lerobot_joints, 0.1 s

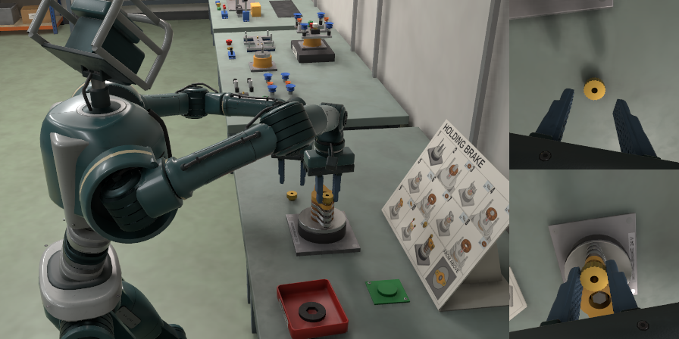R joints 113 9 -123 74 -59 71 150, 526 -43 139, 0 0 -100, -99 13 0, 28. L joints 73 36 -74 84 76 -94 104, 528 196 65, 1 0 -100, -86 52 0, 47. Torso joints 398. Base. Camera -27 -1226 883, 27 85 -46, 95 -31 -1
{"right_j1.pos": 113.2, "right_j2.pos": 9.2, "right_j3.pos": -122.9, "right_j4.pos": 74.2, "right_j5.pos": -58.5, "right_j6.pos": 71.0, "right_j7.pos": 150.2, "right_grip.pos": 25, "left_j1.pos": 73.4, "left_j2.pos": 36.0, "left_j3.pos": -73.8, "left_j4.pos": 84.0, "left_j5.pos": 75.7, "left_j6.pos": -94.5, "left_j7.pos": 104.4, "left_grip.pos": 42, "t1.pos": 398.0, "forward.pos": 0.0, "left.pos": 0.0, "turn_left.pos": 0.0}

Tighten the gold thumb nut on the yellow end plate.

{"right_j1.pos": 113.2, "right_j2.pos": 9.0, "right_j3.pos": -122.7, "right_j4.pos": 73.9, "right_j5.pos": -58.4, "right_j6.pos": 71.3, "right_j7.pos": 150.2, "right_grip.pos": 0, "left_j1.pos": 73.4, "left_j2.pos": 36.0, "left_j3.pos": -73.8, "left_j4.pos": 84.0, "left_j5.pos": 75.7, "left_j6.pos": -94.4, "left_j7.pos": 104.4, "left_grip.pos": 42, "t1.pos": 398.2, "forward.pos": -0.1, "left.pos": -0.1, "turn_left.pos": 0.0}
